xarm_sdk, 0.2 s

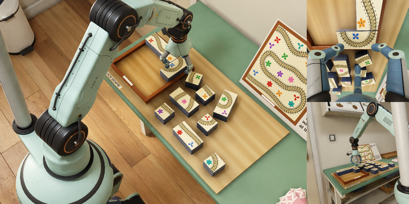R 501 80 99, -2 -2 -100, 86 -52 -1, 76, tips 0 -46 146, 40 23 146, -40 23 146. Base. Camera -105 -651 1345, 28 45 -85, 78 -62 -7
arm.set_servo_cartesian([501.2, 79.8, 98.9, -179.5, 1.6, 58.8])
arm.set_gripper_position(454)
arm.move_thumb(0.0, -46.4, 146.4)
arm.move_index(39.5, 22.7, 146.5)
arm.move_middle(-39.7, 22.8, 146.2)
base.move(0.0, 0.0, 0.0)

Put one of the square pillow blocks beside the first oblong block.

arm.set_servo_cartesian([489.4, 38.5, 99.9, -179.5, 1.6, 49.3])
arm.set_gripper_position(467)
arm.move_thumb(0.0, -46.8, 146.6)
arm.move_index(41.4, 23.3, 146.7)
arm.move_middle(-40.9, 23.5, 145.9)
base.move(-0.2, 0.2, 0.0)
